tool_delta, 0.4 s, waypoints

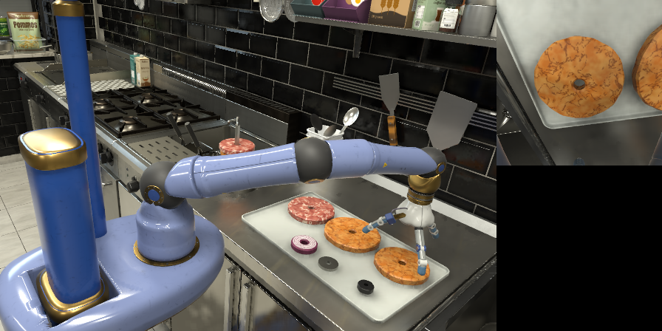R 451 605 853, 0 100 0, 5 0 100, 142, tips 0 -109 127, 95 55 129, -95 55 129. Base. Camera 673, 2 41 91, 100 -6 0

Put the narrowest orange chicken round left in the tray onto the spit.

R499501524t500512510i489494508m511494509 B500500500
